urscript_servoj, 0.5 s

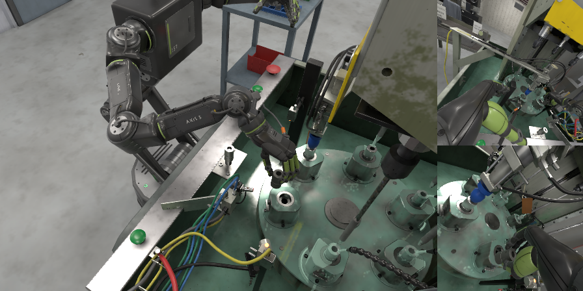R joints 72 50 -52 91 48 -75 16, 624 -322 1045, 20 -24 -95, 96 22 15, 21, tips 15 30 124, 21 64 125, 4 67 126, -12 59 122, -27 61 109. L joints 80 46 -33 133 73 -87 117, 405 75 1237, 18 -85 -50, -96 -26 10, 96, tips 15 12 123, 21 -106 124, 4 -106 125, -13 -107 122, -28 -104 102. Torso joints 405. Camera 728 -820 1719, -32 56 -76, 86 51 2
servoj([1.2555, 0.8645, -0.9123, 1.5891, 0.8366, -1.3077, 0.2738]) # right
rq_move(200) # right
set_thumb([0.015, 0.030, 0.124]) # right
set_index([0.021, 0.064, 0.125]) # right
set_middle([0.004, 0.067, 0.126]) # right
set_ring([-0.012, 0.059, 0.122]) # right
set_little([-0.027, 0.061, 0.109]) # right
servoj([1.3887, 0.8032, -0.5768, 2.3198, 1.2770, -1.5169, 2.0443]) # left
rq_move(0) # left
set_thumb([0.015, 0.012, 0.123]) # left
set_index([0.021, -0.106, 0.124]) # left
set_middle([0.004, -0.106, 0.125]) # left
set_ring([-0.013, -0.107, 0.122]) # left
set_little([-0.028, -0.104, 0.102]) # left
set_torso([0.405])

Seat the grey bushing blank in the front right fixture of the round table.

servoj([1.2949, 0.7911, -0.9678, 1.4322, 0.7709, -1.2550, 0.2877]) # right
rq_move(239) # right
set_thumb([0.016, 0.048, 0.118]) # right
set_index([0.021, 0.053, 0.122]) # right
set_middle([0.004, 0.059, 0.123]) # right
set_ring([-0.012, 0.060, 0.122]) # right
set_little([-0.027, 0.062, 0.109]) # right
servoj([1.3894, 0.8036, -0.5757, 2.3203, 1.2786, -1.5173, 2.0446]) # left
